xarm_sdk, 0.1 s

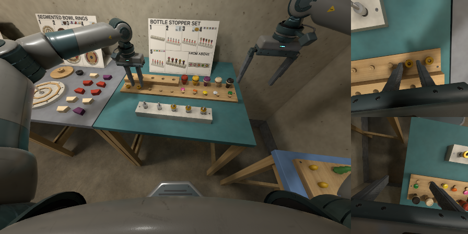R 567 -356 149, 0 1 -100, 13 99 1, 128. L 685 215 43, 0 0 -100, 13 99 0, 42. Base. Camera 129 -1 471, 59 0 -80, 0 -100 0
right.set_servo_cartesian([566.7, -356.1, 148.8, 179.7, 0.2, 172.8])
right.set_gripper_position(850)
left.set_servo_cartesian([685.4, 215.2, 42.6, 179.9, 0.1, 172.3])
left.set_gripper_position(279)
base.move(0.0, 0.0, 0.0)

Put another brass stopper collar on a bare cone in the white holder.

right.set_servo_cartesian([566.8, -356.1, 148.7, 179.6, 0.2, 172.8])
left.set_servo_cartesian([685.5, 213.7, 27.7, 179.9, 0.1, 172.3])
base.move(-0.1, 0.0, 0.0)
